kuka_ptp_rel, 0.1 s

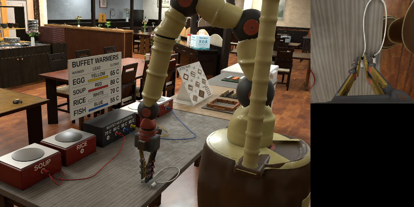R joints -22 11 49 109 0 11 -71, 386 140 31, 0 0 -100, -100 -5 0, 12. Torso joints 330. Base. Camera -246 1110 674, 51 -81 -28, -84 -54 4

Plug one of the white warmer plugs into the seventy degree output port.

PTP_REL {A1 0.72, A2 -0.38, A3 -0.58, A4 0.02, A5 0.22, A6 0.95, A7 0.35}
GRIP(0.4)
